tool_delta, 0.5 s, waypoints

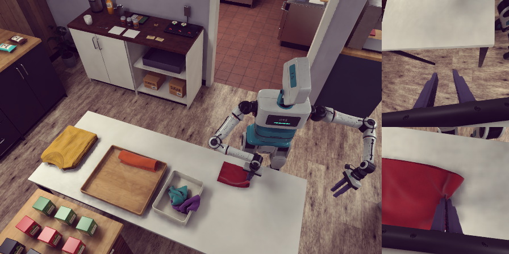R 405 1706 926, -6 100 2, 93 6 -37, 3. L 915 1581 759, -47 85 -22, 12 31 94, 38. Base. Camera 1721, 0 77 64, 100 1 0

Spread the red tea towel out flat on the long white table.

R498490472500499500497 L500501500
